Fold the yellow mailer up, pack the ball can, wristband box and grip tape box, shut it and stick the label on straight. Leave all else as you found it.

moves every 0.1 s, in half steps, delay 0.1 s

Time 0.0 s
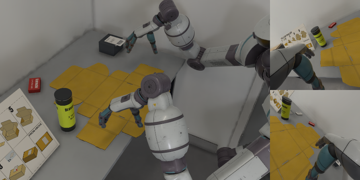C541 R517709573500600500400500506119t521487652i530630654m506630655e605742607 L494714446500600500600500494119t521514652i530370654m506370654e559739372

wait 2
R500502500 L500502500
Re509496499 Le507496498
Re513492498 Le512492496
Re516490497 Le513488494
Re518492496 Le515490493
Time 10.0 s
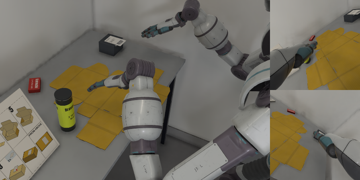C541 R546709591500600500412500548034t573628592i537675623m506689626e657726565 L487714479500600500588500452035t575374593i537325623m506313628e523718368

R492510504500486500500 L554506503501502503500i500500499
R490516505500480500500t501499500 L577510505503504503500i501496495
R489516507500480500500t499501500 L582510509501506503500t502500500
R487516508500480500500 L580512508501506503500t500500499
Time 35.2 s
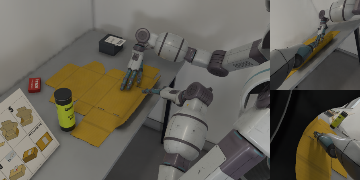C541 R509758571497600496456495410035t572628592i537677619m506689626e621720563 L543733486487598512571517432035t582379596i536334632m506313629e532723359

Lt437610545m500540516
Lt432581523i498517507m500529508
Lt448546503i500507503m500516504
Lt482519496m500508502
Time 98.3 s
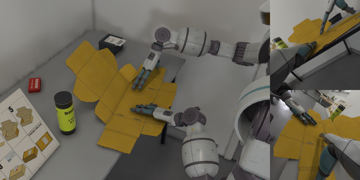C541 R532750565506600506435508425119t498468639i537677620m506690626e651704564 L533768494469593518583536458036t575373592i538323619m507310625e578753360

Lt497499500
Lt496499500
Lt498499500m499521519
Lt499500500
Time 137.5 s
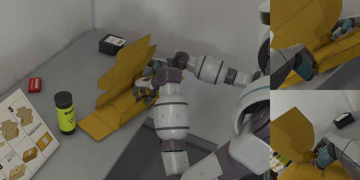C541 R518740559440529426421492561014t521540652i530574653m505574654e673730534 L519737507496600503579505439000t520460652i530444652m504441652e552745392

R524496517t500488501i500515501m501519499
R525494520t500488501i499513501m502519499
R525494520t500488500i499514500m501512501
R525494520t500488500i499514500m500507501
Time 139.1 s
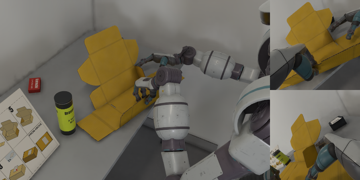C541 R528737566441531425421494561119t522487652i530628654m506630655e681726537 L519737507496600503579505439000t520460652i529444652m505441653e552745392

R485518501485510495500
R482522502482510496500
R484520503482510496500
R483516500486508497500
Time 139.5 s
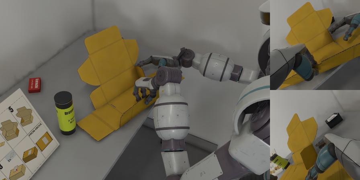C541 R525740566437524426424503565119t522486652i530628654m506630655e680726536 L519737507496600503579505439000t520460652i529445652m505442653e552745392

R482512496491506497500
R481508487494504498500
R482504479
R481502476 Lm502509496
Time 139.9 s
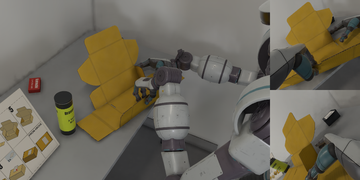C541 R521742564435521427427509568119t522486652i530628654m506630655e679727536 L519737507496600503579505439000t520460652i529445652m505442653e552745392

R481500476
R490494479
R502488484
R510486484
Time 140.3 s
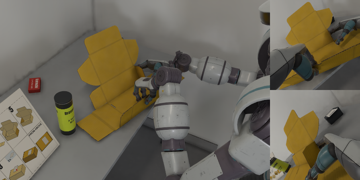C541 R519741559435521427427509568119t522486652i530628654m506630655e678728536 L519737507496600503579505439000t520460652i529445652m506441653e552745392

R511484481
R515484482
R517486483i501502499
R519490482
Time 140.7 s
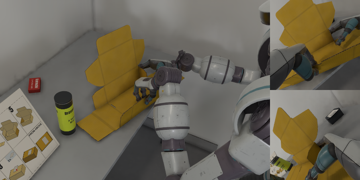C541 R522738555434521427427509568119t522486652i529629654m506630655e683726536 L519737507496600503579505439000t520460652i529445652m506441653e552745392

R519492483
Ri501504499
R501498496i501505498
R498502499i500505498
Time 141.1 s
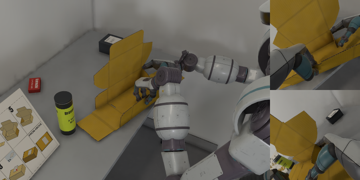C541 R525736553434521427427509568119t522486652i530628654m506630655e687724536 L519737507496600503579505439000t520460652i529445652m506441653e552745392

hold
hold
R497502501
R496502505i500505498
R494502506
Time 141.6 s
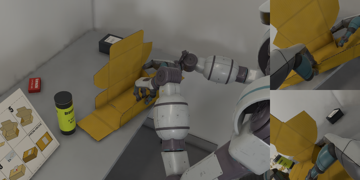C541 R525736553435521427427509568119t522486652i530628654m506630655e687724536 L519737507496600503579505439000t520460652i529444652m506441653e552745392

R494504506i500504498
R496504505i500502499
R496504505
R495504507i500504499
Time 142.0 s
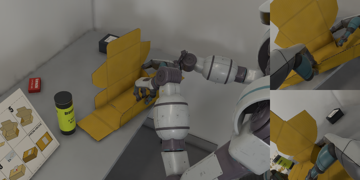C541 R524736553435521427427509568119t522486652i530628654m506630655e686725536 L519737507496600503579505439000t520460652i529445652m506441653e552745392

R495504507
R495504507i500503499
R497504508
R497504508
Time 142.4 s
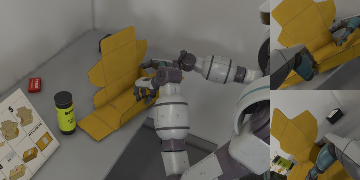C541 R523737555435521427427509568119t522486652i530631653m506630655e685725536 L519737507496600503579505439000t520460652i529445652m506441653e552745392

R495504507e499494508
R496506505i500499500 Lt504466486m501508495
R497506508
R497504508
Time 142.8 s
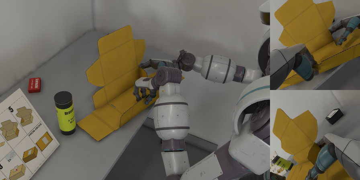C541 R523737556435521427427509568119t522486652i530630653m506630655e684725537 L519737507496600503579505439000t520460652i529445652m506441653e552745392

hold
R497502503
hold
hold
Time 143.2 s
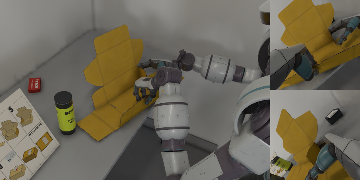C541 R523738557435521427427509568119t522486652i530630653m506630655e683725537 L519737507496600503579505439000t520460652i529444652m506441653e552745392

hold
hold
hold
hold
hold
hold
hold
hold
hold
hold
hold
Lt505466486
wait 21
R512502519
R527502537
R532504546
